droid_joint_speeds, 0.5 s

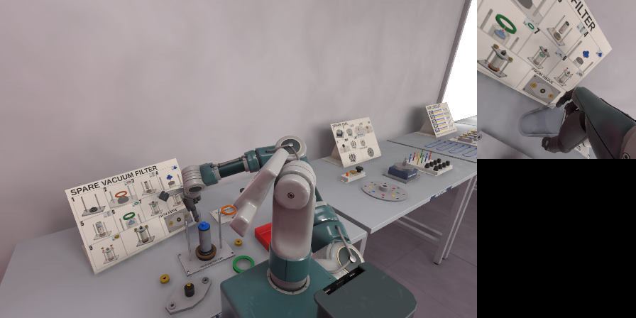R joints 124 18 -115 96 82 -73 75, 581 9 116, 0 -17 -99, 100 0 0, 46, tips 16 5 124, 16 86 125, 6 45 63, -10 43 56, -22 42 51. Torso joints 564. Base. Camera -204 253 657, 80 -47 -37, -51 -86 -2

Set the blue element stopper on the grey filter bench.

[0.01, 0.00, 0.01, -0.01, 0.02, -0.01, -0.02, 0.45, 0.000, -0.004, 0.000, 0.000, 0.007, 0.000, 0.000, -0.001, 0.020, 0.000, -0.004, 0.014, -0.001, -0.004, 0.010, 0.000, 0.000, 0.000, 0.000]
